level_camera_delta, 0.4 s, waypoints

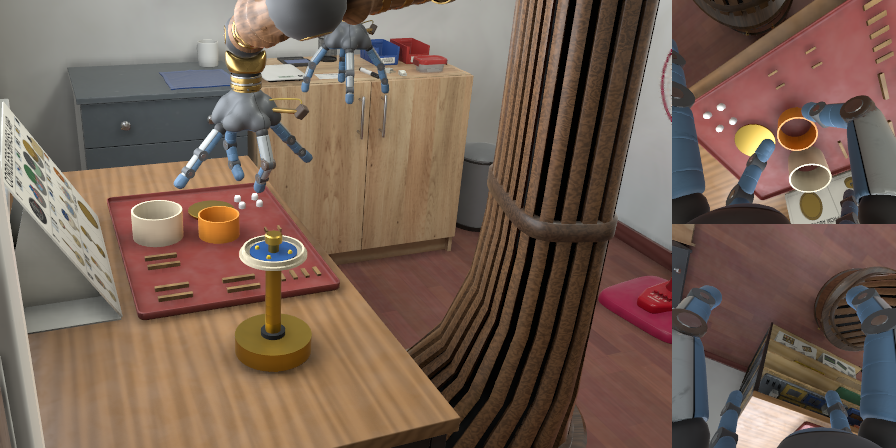R 47 521 2018, 0 100 0, 9 0 -100, 195, tips 0 -110 179, 109 0 179, 0 109 179, -109 0 179. L -156 555 1407, 0 100 -1, 59 -1 -80, 57, tips 0 45 179, 145 0 159, 0 -32 180, -146 0 157. Base. Camera 681, 2 42 91, 100 -4 0

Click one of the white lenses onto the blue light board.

R500500500t500500500i500500500m500500500r500500500 L482536590500488501472t500480500i501500499m500510499r500500500
